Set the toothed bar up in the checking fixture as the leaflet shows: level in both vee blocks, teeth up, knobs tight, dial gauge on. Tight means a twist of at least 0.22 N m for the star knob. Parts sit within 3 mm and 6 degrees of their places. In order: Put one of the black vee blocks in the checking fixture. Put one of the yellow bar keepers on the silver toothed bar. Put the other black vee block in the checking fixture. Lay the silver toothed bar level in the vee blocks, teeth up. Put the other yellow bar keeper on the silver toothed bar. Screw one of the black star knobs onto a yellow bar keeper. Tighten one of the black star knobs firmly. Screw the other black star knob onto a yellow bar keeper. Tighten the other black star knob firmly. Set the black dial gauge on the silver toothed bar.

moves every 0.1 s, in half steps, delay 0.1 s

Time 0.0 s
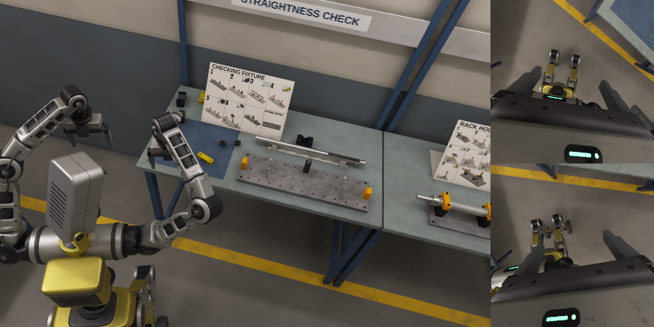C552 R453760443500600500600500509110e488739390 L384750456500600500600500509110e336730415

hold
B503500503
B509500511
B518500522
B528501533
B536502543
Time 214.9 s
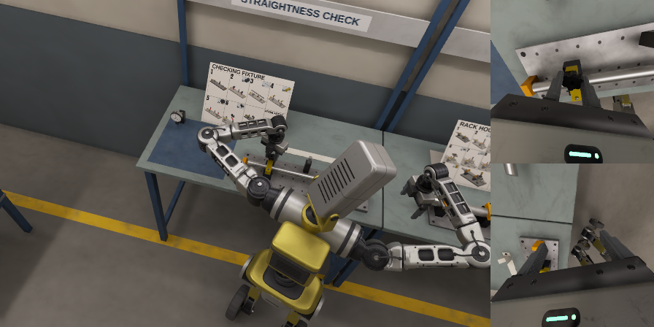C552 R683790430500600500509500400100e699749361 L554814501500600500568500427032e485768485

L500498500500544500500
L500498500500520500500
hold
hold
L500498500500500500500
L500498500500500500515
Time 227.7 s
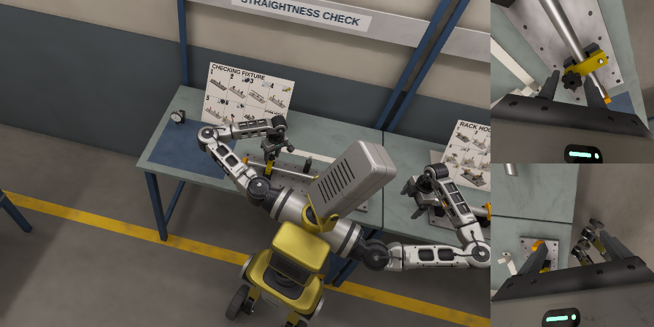C552 R683790430500600500509500400100e699749361 L554814501500600500420500441047e485767484

L500500500500456500500
L500500500500480500500
hold
hold
L500500500500500500492
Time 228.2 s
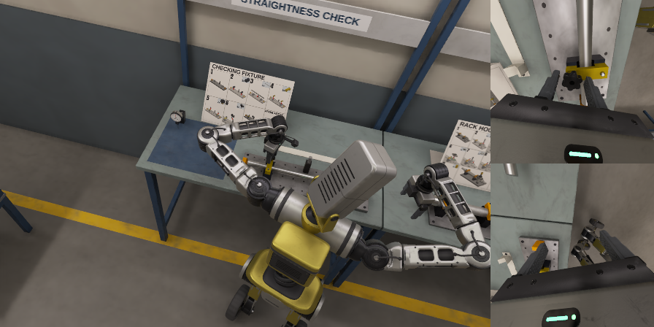C552 R683790430500600500509500400100e699749361 L554814501500600500445500416047e485767485

hold
L500500500500502500492
hold
L500500500500500500492
hold
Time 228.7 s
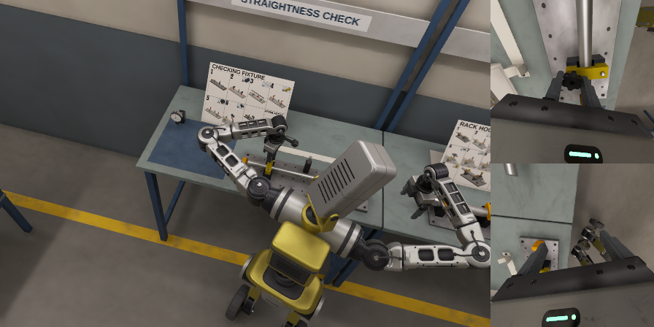C552 R683790430500600500509500400100e699749361 L554814501500600500445500417033e485767485

L500500500500510500500
L500500500500528500500
L500500500500552500500e499492498
L500500500500578500500
L500500500500592500500
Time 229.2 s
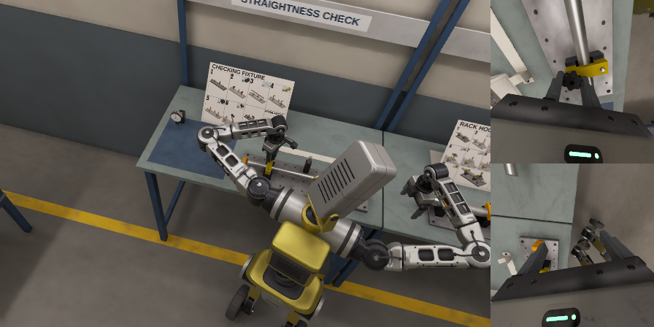C552 R683790430500600500509500400100e699749361 L554814501500600500423500436032e484767484

L500500500500596500500
L500500500500598500500
L500500500500598500500
L500500500500598500500
L500500500500598500500
